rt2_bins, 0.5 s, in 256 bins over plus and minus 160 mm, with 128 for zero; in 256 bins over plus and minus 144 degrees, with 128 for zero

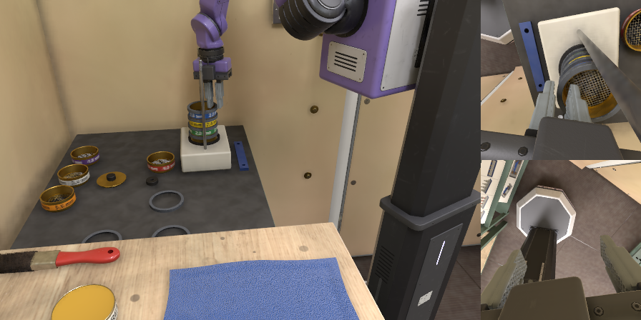R 290 -80 1126, 0 0 -100, 34 -94 0, 94. L 386 307 957, -4 -2 -100, 66 75 -4, 17. Base. Camera -528 729 1339, 76 -42 -49, -48 -88 -1

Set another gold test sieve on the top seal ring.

0 128 128 128 128 128 128 0 154 159 160 128 127 119 89 128 128 128
